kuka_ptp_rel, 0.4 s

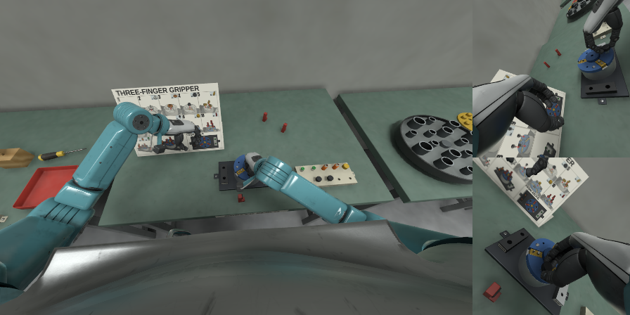R joints 14 23 -50 121 -3 -85 49, 362 -82 103, -1 1 -100, 99 11 -1, 15, tips 14 31 124, 23 62 125, 6 60 125. L joints 31 29 -31 104 49 -75 -12, 465 139 171, 0 0 -100, -64 76 0, 30, tips 15 -24 124, 24 -70 125, 6 -69 125. Torso joints 458. Base. Camera 95 -5 651, 53 -4 -85, -8 -100 0

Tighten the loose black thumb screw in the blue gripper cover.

R: PTP_REL {A1 -0.13, A2 -0.97, A3 0.10, A4 -0.28, A5 -0.99, A6 -1.33, A7 1.18}
R: GRIP(0.0)
R: SET_thumb({thumb_x 0.0, thumb_y -1.2, thumb_z 0.0})
R: SET_index({index_x 0.2, index_y 1.3, index_z 0.4})
R: SET_middle({middle_x -0.2, middle_y 1.0, middle_z 0.8})
L: PTP_REL {A1 -0.06, A2 0.07, A3 0.05, A4 0.08, A5 0.04, A6 0.02, A7 -0.01}
